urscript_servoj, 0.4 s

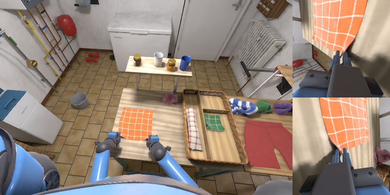R joints -43 -15 92 -20 -40 -42, 395 8 33, 61 26 -75, 78 0 63, 13. L joints 12 -25 101 17 -39 -113, 394 238 32, 63 -6 -78, -78 0 -63, 13. Torso joints 801. Base. Head 6 54. Camera 103 8 917, 58 6 -81, 10 -99 0
servoj([-0.7430, -0.2605, 1.6137, -0.3479, -0.6908, -0.7290]) # right
rq_move(220) # right
servoj([0.2044, -0.4401, 1.7573, 0.3052, -0.6804, -1.9676]) # left
rq_move(220) # left
set_torso([0.801])
set_base([0.000, 0.000, 0.0000])
set_head([0.1003, 0.9460])

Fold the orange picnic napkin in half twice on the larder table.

servoj([-0.7593, -0.3051, 1.6991, -0.3460, -0.7337, -0.7272]) # right
servoj([0.2231, -0.4821, 1.8301, 0.3100, -0.7156, -1.9798]) # left
set_base([0.000, 0.000, 0.0001])
